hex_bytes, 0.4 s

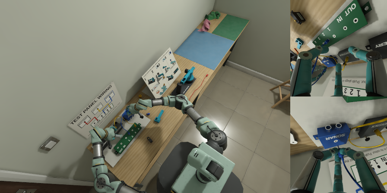R -259 1157 573, -61 78 16, -77 -53 -36, 8, tips 0 -9 146, 7 7 147, -16 6 152. L -333 1118 362, 26 93 26, -66 37 -65, 59, tips 0 38 147, 32 -19 147, -32 -19 147. Base. Camera 2069, -9 85 52, 99 10 0

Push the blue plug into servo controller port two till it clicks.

8177C6830800800800FFF800800800800800800800800800800800800800800800957800800800800800800800800800800800800
